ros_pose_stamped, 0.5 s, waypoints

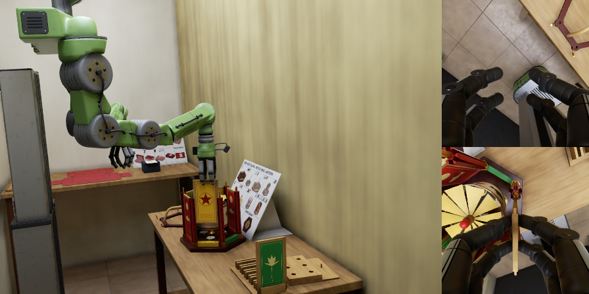R 495 65 279, -1 0 -100, -42 -91 0, 2, tips 18 -9 146, 18 9 146, -18 8 147, -18 -10 146. L 222 592 287, 0 0 -100, 71 -71 0, 30, tips 18 23 147, 18 -23 147, -18 -23 147, -18 23 147. Base. Camera 54 -1531 642, 30 94 -14, 95 -31 -6
right_pose: {position: {x: 0.4951, y: 0.0646, z: 0.2786}, orientation: {x: 0.976, y: -0.216, z: -0.004, w: 0.002}}
right_gripper: {position: 0.0022}
right_thumb: {thumb_x: 0.0180, thumb_y: -0.0089, thumb_z: 0.1464}
right_index: {index_x: 0.0184, index_y: 0.0092, index_z: 0.1464}
right_middle: {middle_x: -0.0184, middle_y: 0.0085, middle_z: 0.1471}
right_ring: {ring_x: -0.0184, ring_y: -0.0096, ring_z: 0.1459}
left_pose: {position: {x: 0.2219, y: 0.5917, z: 0.2874}, orientation: {x: 0.924, y: 0.382, z: -0.003, w: 0.001}}
left_gripper: {position: 0.0300}
left_thumb: {thumb_x: 0.0184, thumb_y: 0.0231, thumb_z: 0.1469}
left_index: {index_x: 0.0184, index_y: -0.0228, index_z: 0.1466}
left_middle: {middle_x: -0.0184, middle_y: -0.0228, middle_z: 0.1466}
left_ring: {ring_x: -0.0184, ring_y: 0.0228, ring_z: 0.1466}
base: {forward: 0.0000, left: 0.0000, turn_left: 0.000}

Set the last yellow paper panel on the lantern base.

right_pose: {position: {x: 0.4949, y: 0.0647, z: 0.2124}, orientation: {x: 0.975, y: -0.224, z: 0.001, w: -0.001}}
right_gripper: {position: 0.0000}
right_thumb: {thumb_x: 0.0181, thumb_y: -0.0011, thumb_z: 0.1427}
right_index: {index_x: 0.0184, index_y: -0.0021, index_z: 0.1414}
right_middle: {middle_x: -0.0184, middle_y: -0.0027, middle_z: 0.1421}
right_ring: {ring_x: -0.0184, ring_y: 0.0003, ring_z: 0.1412}
left_pose: {position: {x: 0.2224, y: 0.5915, z: 0.2874}, orientation: {x: 0.924, y: 0.382, z: -0.003, w: 0.000}}
left_gripper: {position: 0.0301}
left_thumb: {thumb_x: 0.0184, thumb_y: 0.0230, thumb_z: 0.1471}
left_index: {index_x: 0.0184, index_y: -0.0232, index_z: 0.1463}
left_middle: {middle_x: -0.0184, middle_y: -0.0232, middle_z: 0.1463}
left_ring: {ring_x: -0.0184, ring_y: 0.0232, ring_z: 0.1463}
base: {forward: 0.0003, left: 0.0001, turn_left: 0.000}
